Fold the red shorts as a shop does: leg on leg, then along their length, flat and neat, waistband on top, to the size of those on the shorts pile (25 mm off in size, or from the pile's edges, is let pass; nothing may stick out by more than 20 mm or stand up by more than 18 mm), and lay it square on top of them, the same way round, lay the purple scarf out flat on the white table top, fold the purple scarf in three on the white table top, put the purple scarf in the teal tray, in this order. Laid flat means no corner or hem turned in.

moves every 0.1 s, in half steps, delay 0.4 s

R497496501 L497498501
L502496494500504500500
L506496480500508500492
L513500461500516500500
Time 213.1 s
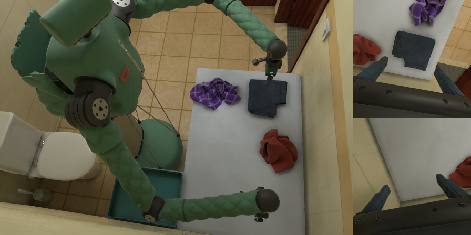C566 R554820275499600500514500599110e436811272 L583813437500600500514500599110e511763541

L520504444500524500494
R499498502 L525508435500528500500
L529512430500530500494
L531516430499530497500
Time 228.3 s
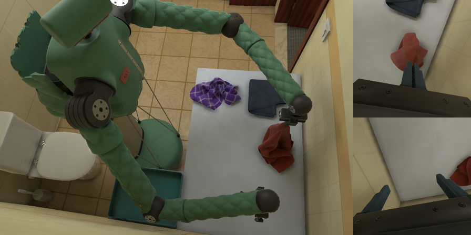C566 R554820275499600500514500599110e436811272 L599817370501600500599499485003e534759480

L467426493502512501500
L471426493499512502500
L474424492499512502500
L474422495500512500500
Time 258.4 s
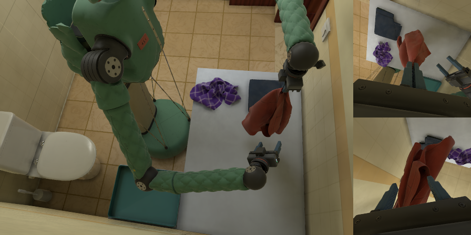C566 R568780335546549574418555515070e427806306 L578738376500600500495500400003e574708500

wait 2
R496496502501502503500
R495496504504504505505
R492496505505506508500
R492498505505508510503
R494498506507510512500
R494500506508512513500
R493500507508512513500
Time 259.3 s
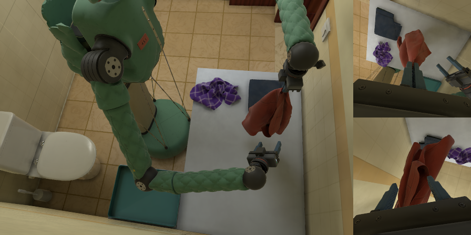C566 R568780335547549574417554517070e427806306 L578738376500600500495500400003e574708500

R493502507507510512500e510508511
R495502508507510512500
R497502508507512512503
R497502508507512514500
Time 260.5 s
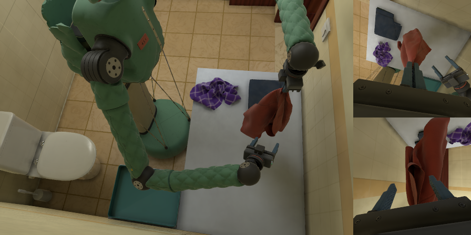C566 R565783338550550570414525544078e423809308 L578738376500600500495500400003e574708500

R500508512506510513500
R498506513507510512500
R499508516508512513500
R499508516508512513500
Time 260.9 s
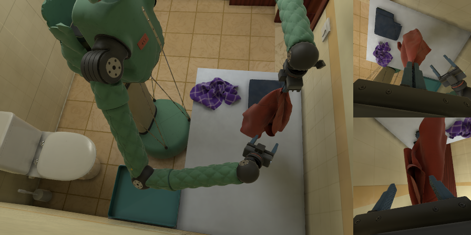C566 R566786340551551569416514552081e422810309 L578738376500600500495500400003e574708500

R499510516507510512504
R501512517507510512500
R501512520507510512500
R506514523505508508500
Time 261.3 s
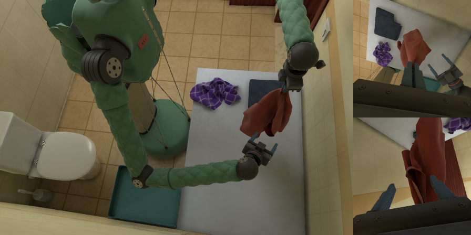C566 R566788342552552568419503559081e422811310 L578738376500600500495500400003e574708500

R511516527502504504500
R520520535
R525522535
R523520531
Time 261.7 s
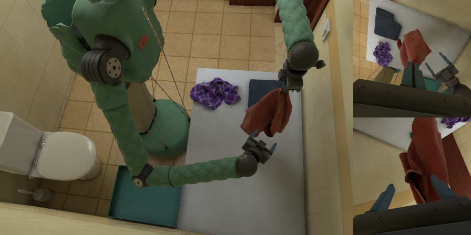C566 R566791345552553567425492565085e421813312 L578738376500600500495500400003e574708500

R514512523
hold
R499498504
hold
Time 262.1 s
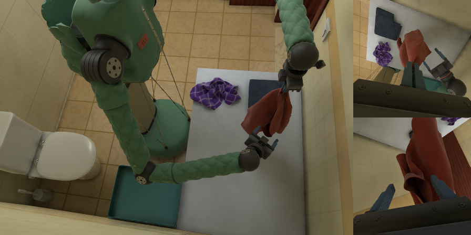C566 R571796351552553566426490566085e424815315 L578738376500600500495500400003e574708500

hold
hold
hold
hold
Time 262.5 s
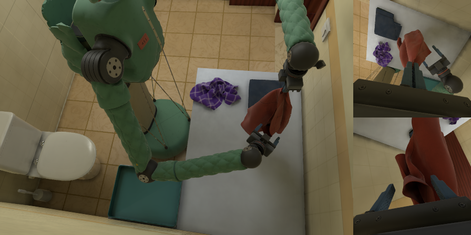C566 R573798354553553566426490566085e426816317 L578738376500600500495500400003e574708500

hold
hold
hold
L498496503
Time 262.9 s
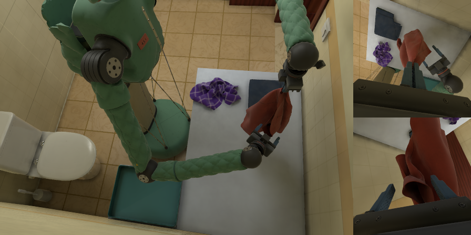C566 R573798354553553566426490566085e426816317 L578738376500600500495500400003e574708500

hold
hold
hold
hold
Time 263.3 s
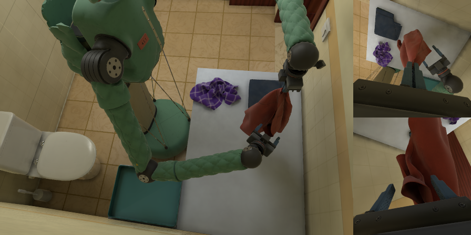C566 R573798354553553566426490566085e426816317 L578738376500600500495500400003e574708500

hold
hold
hold
hold
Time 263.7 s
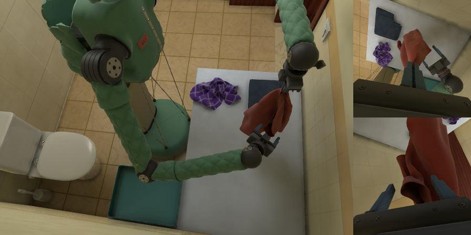C566 R573798354553553566426490566085e426816317 L578738376500600500495500400003e574708500

hold
hold
hold
R498496503500500500460
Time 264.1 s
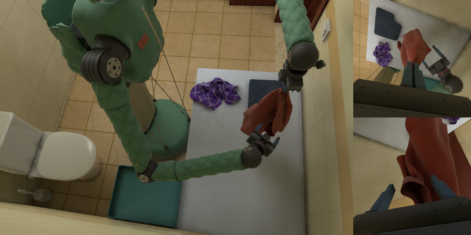C566 R573798354553553566426490566085e426816317 L578738376500600500495500400003e574708500

R498496503500500500460
R498496503500500500460
R498498503500500500460
R498498503500500500460
R498496503500500500490
R499496502498500499490
R499496502498500499491
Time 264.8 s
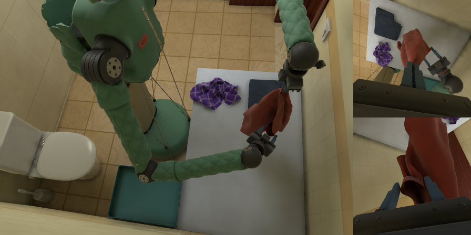C566 R573798354552553566426490566047e426816317 L578738376500600500495500400003e574708500

R498496503500500500490
R498496503500500500490
R498498503500500500494
R498498503500500500490
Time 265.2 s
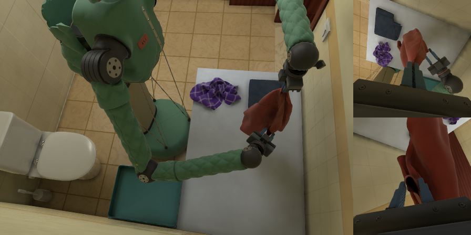C566 R573798354553553566426491566034e426816317 L578738376500600500495500400003e574708500

R498496503500500500490
R499496502500500500495
hold
hold
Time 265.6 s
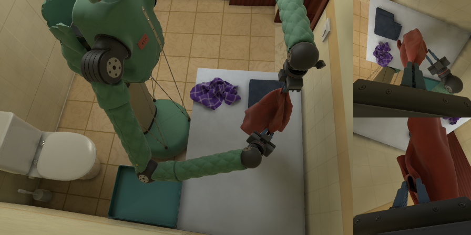C566 R573798354553553566426490566010e426816317 L578738376500600500495500400003e574708500

hold
hold
hold
hold
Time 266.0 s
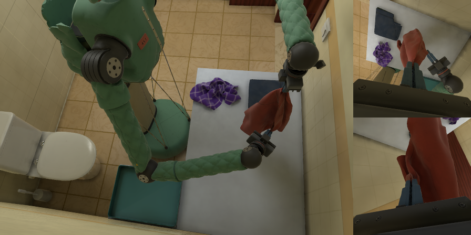C566 R573798354552553567426490566003e426816317 L578738376500600500495500400003e574708500

hold
hold
hold
hold
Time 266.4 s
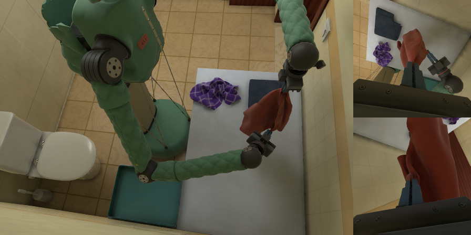C566 R573798354552553566426490566003e426816317 L578738376500600500495500400003e574708500

R488492500497504501500 L499498497497500501500
R477488492497506501500 L502500489496500499500
R460484484494510501500 L504500476493502500500
R449482479493514503500 L506502468490502501500
R441478473493518503500e452496485 L508504462490502501500
R440478471493518503500 L508506462488502500500
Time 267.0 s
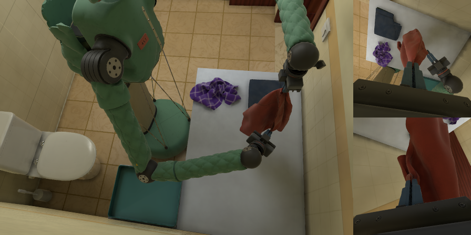C566 R572798353553554566427491567003e425816317 L578738375500600499495499400003e574708500

R444478473493518503500 L507506459488502500500e495514468
R445476471492518502500 L508508458487502501500
R448476471492518502500 L507508457487502501500
R446478469493518503500 L507510457487502501500
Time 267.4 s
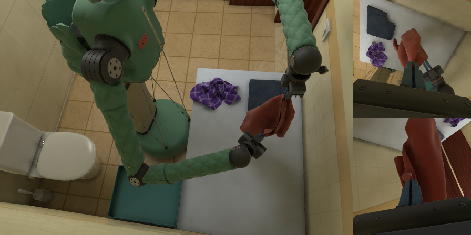C566 R562795348558557558434492575003e414815313 L580739368499600494494494400003e574710496

R446478469493520503500e457490489 L505512456488502500500
R450476470492518502500 L500512452488502500500
R453478469492518502500 L498510451487502501500
R456478469493518503500 L501510451487502501500
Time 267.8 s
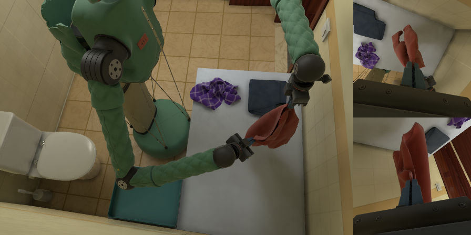C566 R550790342564561546445496583003e401812308 L581742358498599485493485401003e573713490

R460480467493518503500 L499512450488502500500e487516454
R465482465492520502500 L498512451488502500500
R467482462491520503500e482492495 L497512450487502501500
R470480461491520503500 L495514449489502502500
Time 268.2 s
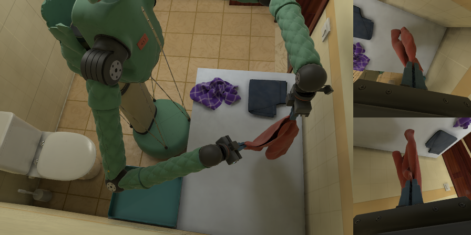C566 R540786334569564534457499590003e390809305 L582745348497597478491477403003e571717484

R472480463493518503500 L495514449490500501500
R471482464493518503500 L494514446488500500500
R472480463492518502500 L494514443488502500500
R472480463492520502500 L492516442488502500500
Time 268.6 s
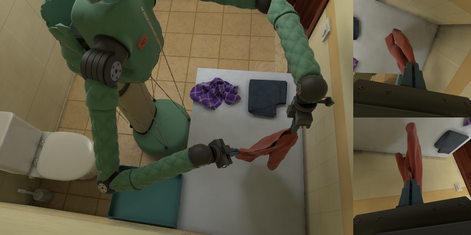C566 R532783326571567520470504595003e382806304 L582748336496595470490470405003e569720477

R472482463493520503500 L489518443488500500500e475518443
R472482463493518503500 L489522443487500501500
R475480462492518502500 L489520443487502501500
R477480461491518503500e502492494 L491522441488502500500
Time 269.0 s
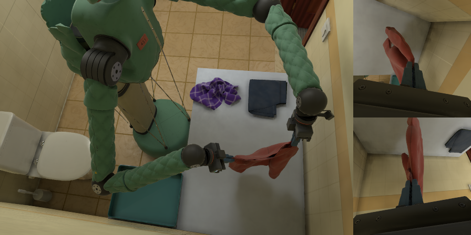C566 R526779317572569507483508598003e377803302 L582753323495593463489463408003e566724468

R481480459491518503500 L490522439488500500500
R480480458492520502500 L492522435490500501500
R480482458492520502500 L492522435490500501500
R479482460493518503500 L488522435488500500500e455512426
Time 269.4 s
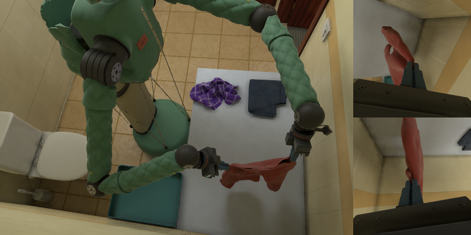C566 R520776308570571493496513599003e373801300 L580758310493589456489455411003e562728459

R484482463493518503500 L487522436488500500500
R485482464492518502500 L488520437488500500500
R490486472494514501500 L490518453491500499500
R493490481497508501500 L493510471494500498500
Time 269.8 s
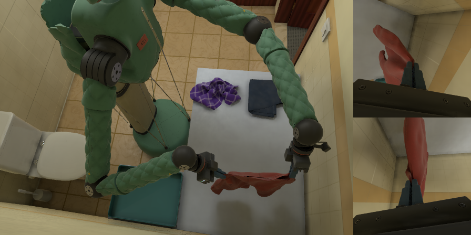C566 R516773298567571479510519598003e372798299 L578764295492586450489449415003e556732447

R497492493497504501500 L495500490
L497496501
hold
hold
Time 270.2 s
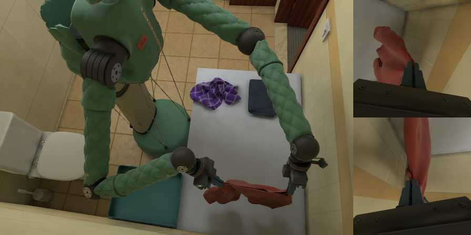C566 R514770290562572469521523595003e372796297 L576769282492582444488443418003e548734436

hold
hold
hold
hold
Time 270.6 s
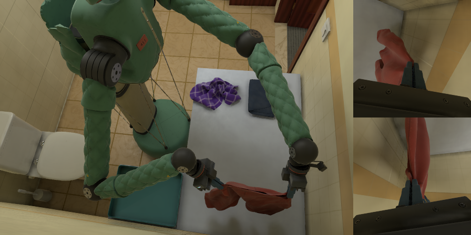C566 R513770289562571467522525594003e372795296 L576770280492582443488442419003e547735435

hold
hold
hold
hold
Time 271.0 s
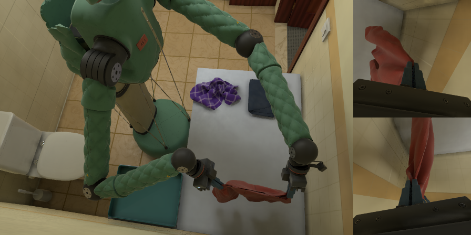C566 R513770289562572467522524594003e372796296 L576770280492582443488443419003e547735435

L498496503
hold
hold
hold
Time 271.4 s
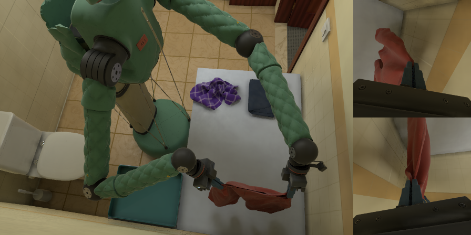C566 R513770289562572467522524594003e372796296 L576770280492582443488442419003e547735435

hold
hold
hold
hold
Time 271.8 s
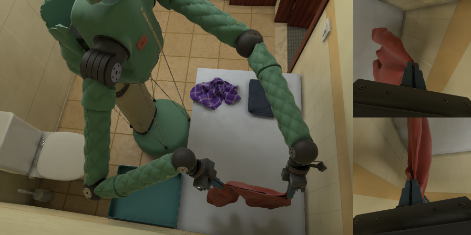C566 R513770289562572467522524594003e372796296 L576770280492582443488443419003e547735435

hold
hold
hold
hold
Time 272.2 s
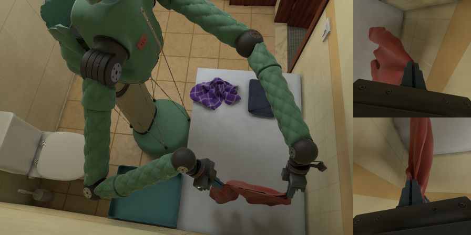C566 R513770289562572467522524594003e372796296 L576770280492582443488442419003e547735435

hold
hold
hold
hold
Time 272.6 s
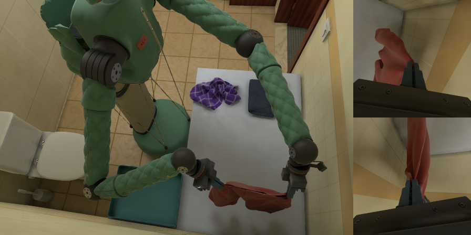C566 R513770289562572467522524594003e372796296 L576770280492582443488442419003e547735435

hold
hold
hold
hold
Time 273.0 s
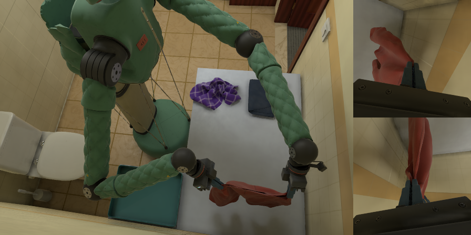C566 R513770289562572467522524594003e372796296 L576770280492582443488442419003e547735435

hold
hold
hold
hold
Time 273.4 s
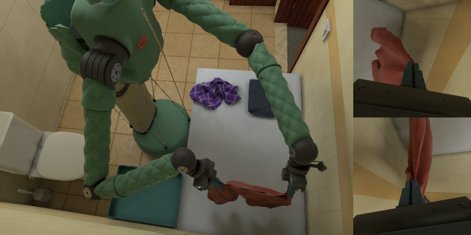C566 R513770289562572467522524594003e372796296 L576770280492582443488442419003e547735435

hold
hold
hold
hold
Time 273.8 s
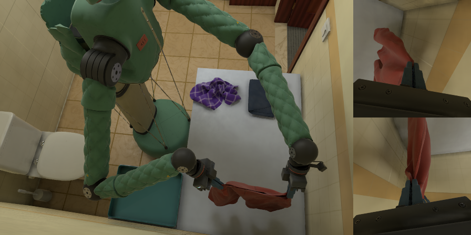C566 R513770289562572467522524594003e372796296 L576770280492582443488442419003e547735435

hold
hold
hold
hold
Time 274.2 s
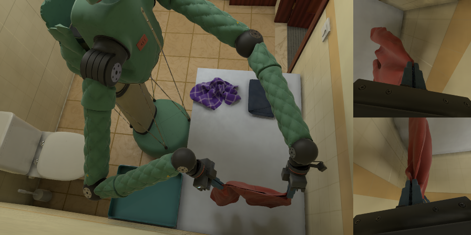C566 R513770289562572467522524594003e372796296 L576770280492582443488442419003e547735435

hold
hold
hold
hold
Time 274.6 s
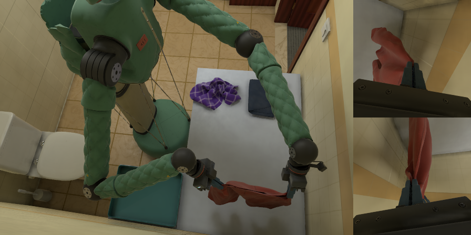C566 R513770289562572467522524594003e372796296 L576770280492582443488442419003e547735435

hold
hold
hold
hold
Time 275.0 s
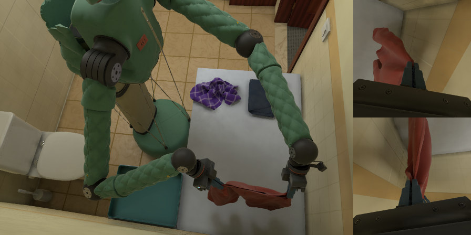C566 R513770289562572467522524594003e372796296 L576770280492582443488442419003e547735435

hold
hold
hold
hold
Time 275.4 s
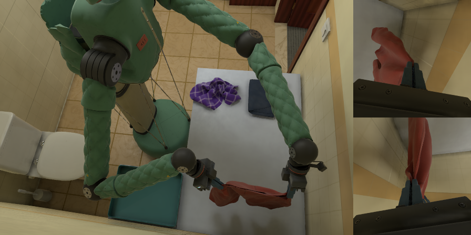C566 R513770289562572467522524594003e372796296 L576770280492582443488442419003e547735435

hold
hold
hold
hold
